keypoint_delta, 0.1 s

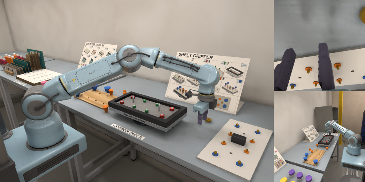R 281 455 805, 1 100 0, 66 -1 75, 38. Base. Camera 1370, -1 37 93, 100 4 0

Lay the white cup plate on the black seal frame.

R500500500 B500498500
